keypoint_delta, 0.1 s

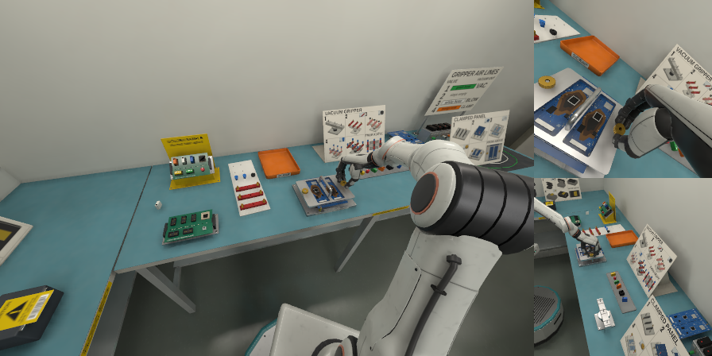R 374 590 623, 0 100 0, -26 0 97, 21, tips 21 45 176, 34 88 178, 9 86 177, -14 57 87, -30 57 79. Base. Head 18 42. Camera 667, 0 67 74, 100 0 0

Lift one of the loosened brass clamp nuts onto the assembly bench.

R500498500500500516501500485t501516495i498492497m499493497r499501496l500501497 B500500500
